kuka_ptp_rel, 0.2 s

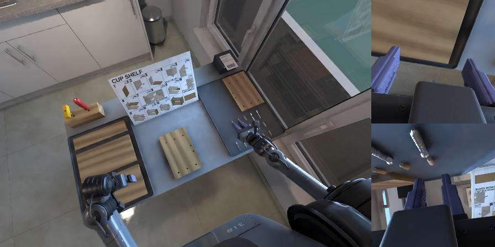R joints -35 32 -4 96 5 -5 -148, 360 -404 51, 82 0 -57, 0 100 0, 26. L joints -21 -11 11 124 -28 -103 14, 300 242 150, 0 0 -100, 0 -100 0, 94. Torso joints 596. Base. Camera 209 -21 901, 30 -13 -94, -40 -92 0

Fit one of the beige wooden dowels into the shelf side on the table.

R: PTP_REL {A1 1.07, A2 -0.31, A3 -0.66, A4 -1.11, A5 0.22, A6 -0.13, A7 -0.66}
